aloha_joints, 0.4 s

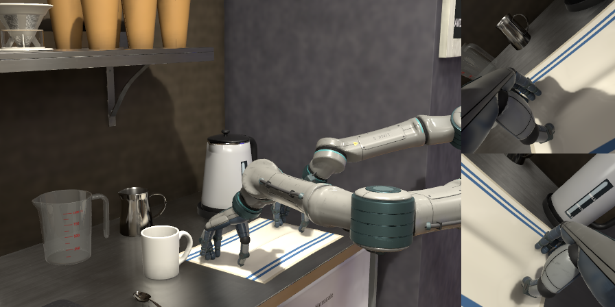R joints 109 -21 59 50 82 59 -140, 595 245 928, 0 0 -100, 94 34 0, 55, tips 15 13 122, 21 83 123, 4 83 123, -12 84 119, -28 85 106. L joints 68 99 109 108 54 64 -160, 503 493 926, 2 0 -100, -94 -34 -2, 55, tips 15 -13 122, 21 -83 123, 4 -83 123, -12 -84 120, -27 -85 105. Torso joints 765. Camera -527 1149 1406, 82 -53 -20, -54 -84 0
[1.187, 1.719, 1.911, 1.876, 0.938, 1.116, -2.800, 0.59, 0.015, -0.013, 0.122, 0.021, -0.083, 0.123, 0.004, -0.083, 0.123, -0.012, -0.084, 0.120, -0.027, -0.085, 0.105, 1.899, -0.369, 1.033, 0.870, 1.435, 1.028, -2.444, 0.59, 0.015, 0.013, 0.122, 0.021, 0.083, 0.123, 0.004, 0.083, 0.123, -0.012, 0.084, 0.119, -0.028, 0.085, 0.106, 0.765]

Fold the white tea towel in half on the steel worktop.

[1.183, 1.713, 1.902, 1.869, 0.936, 1.104, -2.794, 0.61, 0.015, -0.011, 0.122, 0.021, -0.083, 0.123, 0.004, -0.083, 0.123, -0.012, -0.083, 0.120, -0.027, -0.086, 0.106, 1.887, -0.374, 1.028, 0.860, 1.433, 1.024, -2.445, 0.60, 0.015, 0.013, 0.122, 0.021, 0.083, 0.123, 0.004, 0.083, 0.123, -0.012, 0.083, 0.119, -0.028, 0.086, 0.106, 0.764]
